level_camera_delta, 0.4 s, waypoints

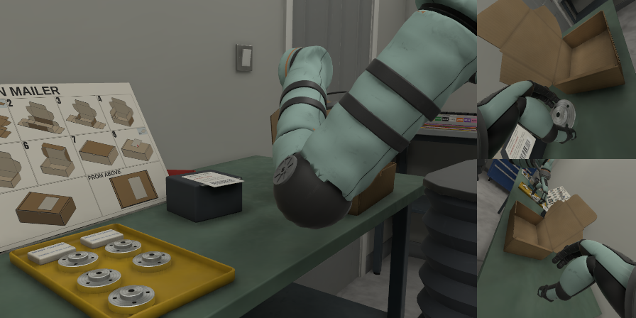R 443 109 1205, -20 98 -6, -93 -21 -29, 44, tips 13 11 105, 18 68 105, 4 67 105. L 115 165 854, 0 100 -1, 8 -1 -100, 48, tips 13 -8 105, 18 -69 105, 3 -69 105. Base. Camera 276, 0 18 98, 100 0 0

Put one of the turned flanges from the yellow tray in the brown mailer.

R500500500500500500499t500500500i501500500m500500500 L577500626501494500485t503465491i499524495m501513497
